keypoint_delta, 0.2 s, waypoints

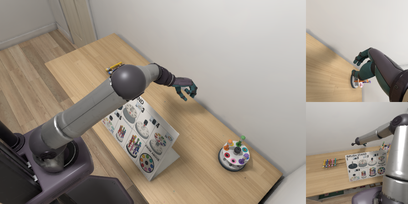R 176 816 674, 39 86 -34, 87 -22 45, 21, tips 15 29 125, 23 64 125, 6 64 125, -10 40 66, -21 40 59. Base. Camera 1836, 0 79 62, 100 0 0

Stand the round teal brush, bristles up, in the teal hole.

R450497544457520537465520507t500500500r500500500l500500500 B500500500
